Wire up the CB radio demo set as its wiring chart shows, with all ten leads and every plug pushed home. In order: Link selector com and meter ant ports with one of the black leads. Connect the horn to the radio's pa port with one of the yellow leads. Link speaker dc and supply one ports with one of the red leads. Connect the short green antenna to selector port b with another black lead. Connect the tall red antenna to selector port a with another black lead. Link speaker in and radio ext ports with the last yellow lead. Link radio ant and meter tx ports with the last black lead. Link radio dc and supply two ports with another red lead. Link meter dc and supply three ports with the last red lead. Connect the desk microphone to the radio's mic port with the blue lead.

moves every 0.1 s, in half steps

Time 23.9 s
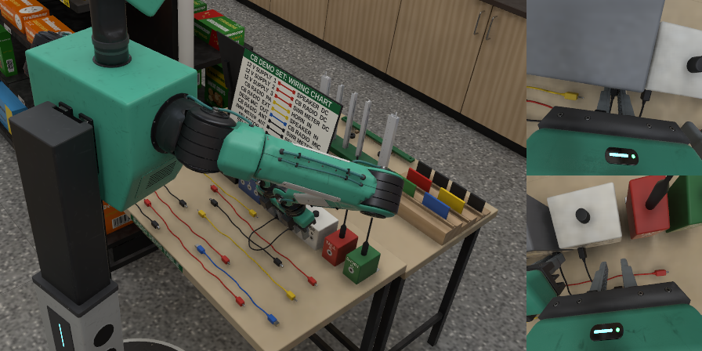C537 R556814591527594522564499423025e583710515 L540824623525595521565500424014e449735645

L504498505
L496498500
L495498498
hold
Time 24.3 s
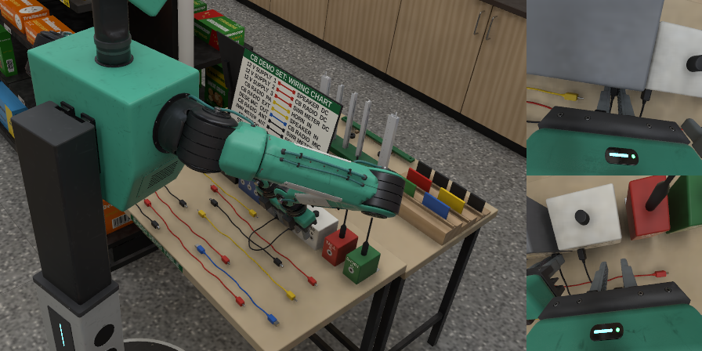C537 R556814592526594522564500423025e583710515 L540824623526594522564500424014e448735646

L497498497
hold
hold
hold
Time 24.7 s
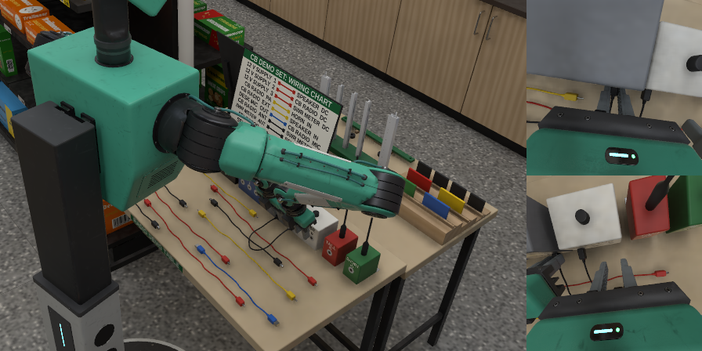C537 R556814592527594522564499423025e583710515 L540824623526594522564500424014e448735646

L497498497500500500515
L495498498500500500511
hold
hold
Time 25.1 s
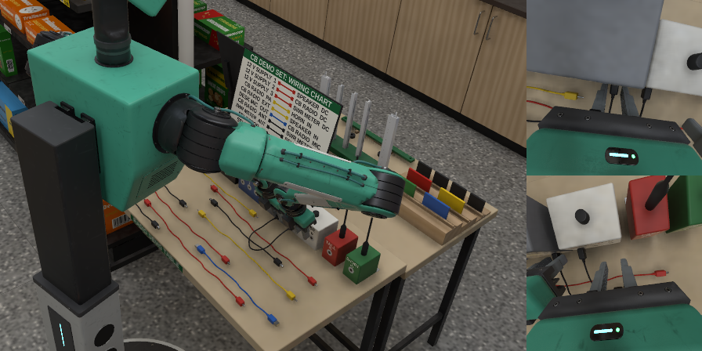C537 R556814591527594522564500423025e583710515 L540824622526594522564500424025e448735646

R496484500 L497484499
R492460497 L494460496
R491456489500504500500 L485454500500496500500
R487474479500514500500 L468472507500488500500
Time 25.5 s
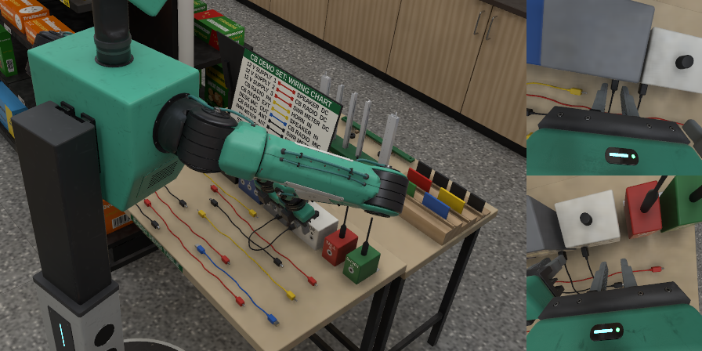C537 R555808590527594521562500422025e584708513 L538818622526594523566500425025e447732650

R485494474500524500500 L454486521500480500500e468506522
R486502476500532500500 L447492535500476500500
R485504480500536500500 L443494545500472500500
R485506480500536500500 L442496548500470500500
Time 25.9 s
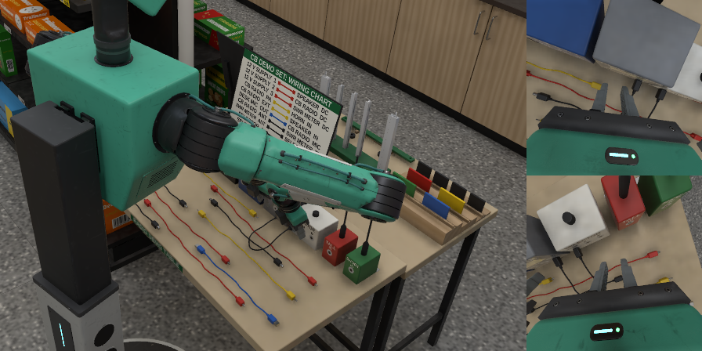C537 R552808585531594514542500409025e583710512 L527816630521594527579500439025e439733656

R488506481500536500500 L442496548500470500500
R488506481500536500500 L442496548500470500500
R487506484499536498503 L444496549500470500505
R486506486499536498500 L444496549500470500500
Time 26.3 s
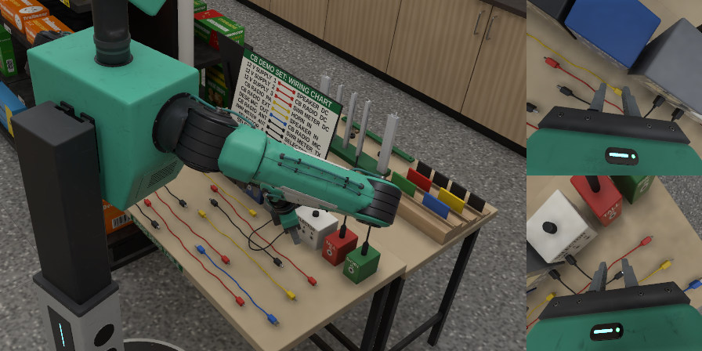C537 R550810581534594505516500401028e581715512 L515815641515594531591499458030e429733662

R486506486500536500504 L446496548500470500506
R487506488500536500500 L448496547500470500500e459506515
R485506489500536500503 L449496545500470500507
R484506492502536499500 L448498543501472502500
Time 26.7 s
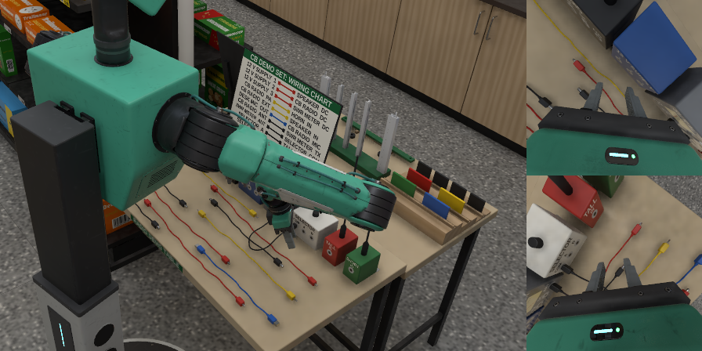C537 R547812579534594496488500401035e580719514 L504815651507594533598499480043e419733666

R484506493500536500503 L450498542501472502506
R483504496500536500500e492516518 L452498541500470500500
R481504497500536500504 L453498539500470500506
R480504499499536498500 L453500539500470500500
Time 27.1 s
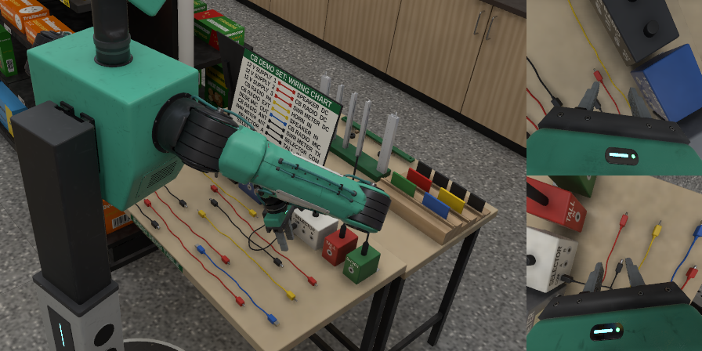C537 R544813578531594487462500408042e578723517 L494815660499594534600500502055e411733669

R480506499500536500503 L452500537500470500506
R478506500500536500500 L455502533500470500500
R479506502500536500500 L458502530500470500500
R476508504500536500500 L459504527500472500500
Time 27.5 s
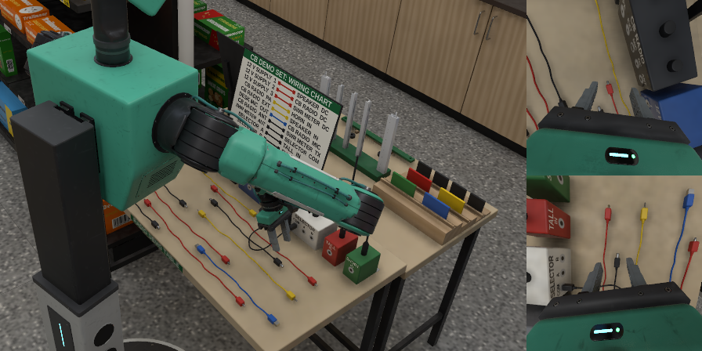C537 R540815578527594480441500419045e575728519 L486815666493594533598500522061e404734670

R476508505500536500500 L461506527500470500500
R479508506500536500500 L466508523500470500500
R481508508500534500504 L473508518500472500505
R485508506500532500500 L479506511500476500500
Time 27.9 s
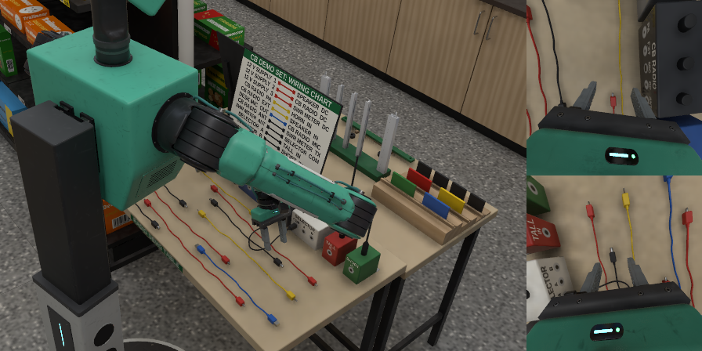C537 R536817580520594472419500441049e572733522 L478818672485594530590500545066e400735670

R488506503500524500497 L485504506500482500500
L494500500500490500497
hold
L499498498
hold
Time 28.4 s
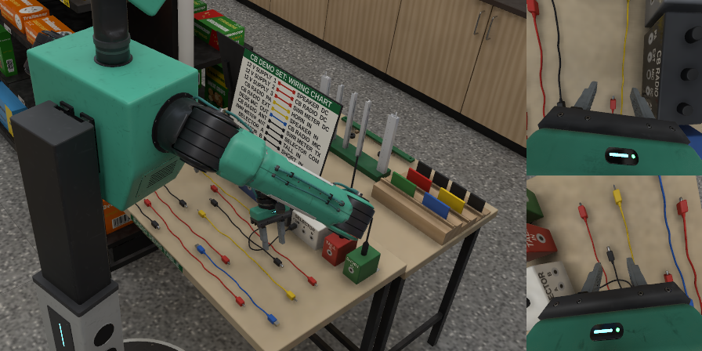C537 R535818581518594471415500447046e571734522 L477818672483594529586500550063e399735670

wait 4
R499498498 L498498496
hold
hold
L499498498
hold
B500501500
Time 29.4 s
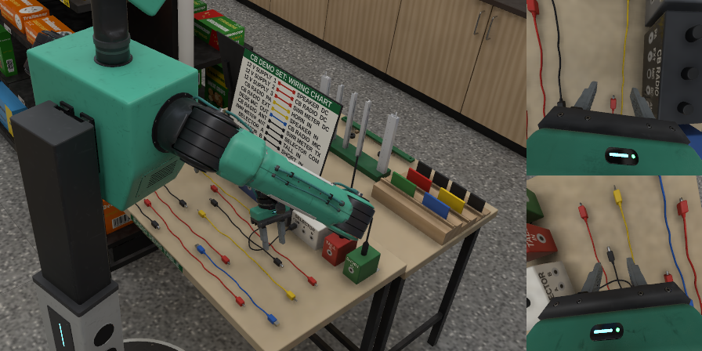C537 R535818581518594471415500447046e571734522 L477818672483594529587500550063e399735670

B503508504
B507522512
B510537520
R490496508499500498500 B513548526
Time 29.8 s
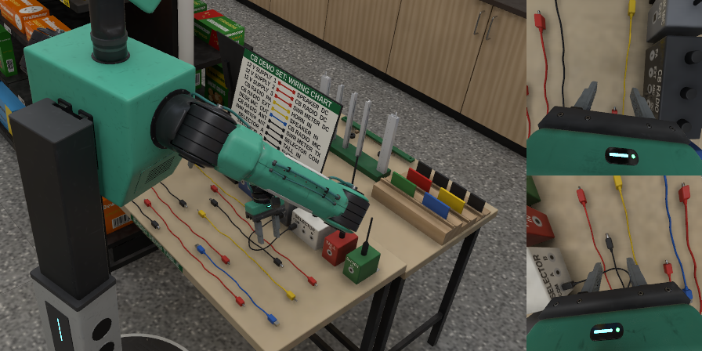C537 R529818591518594472417499444046e566734535 L468818680482594529585500553063e389735676

R490496506 B515552529
B515550528
B512543524
B509533518
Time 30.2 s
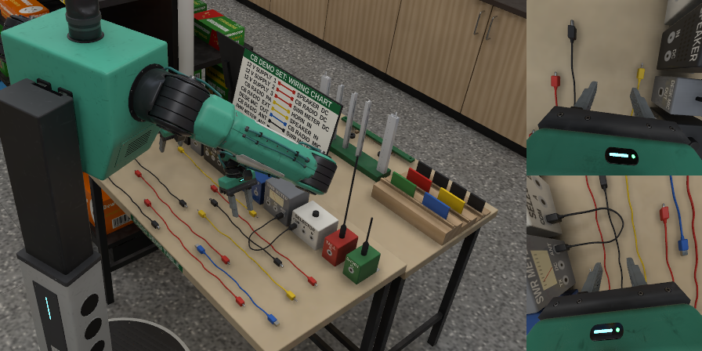C537 R509818618522594473422500438046e552734563 L441819702480594526580500560063e365735690

B505518510
hold
hold
hold
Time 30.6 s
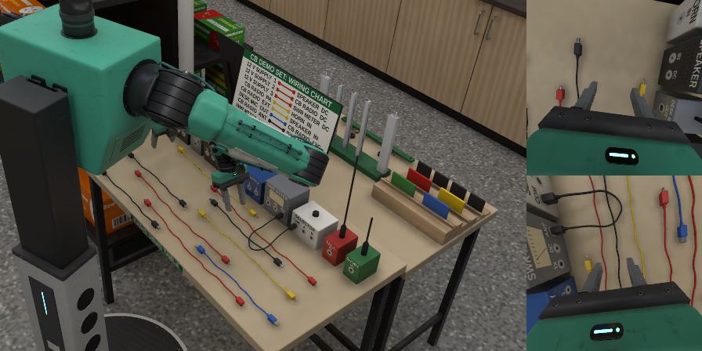C537 R505818622522594474423500436046e549734569 L436818705480594527579500561063e359735693

hold
hold
hold
hold
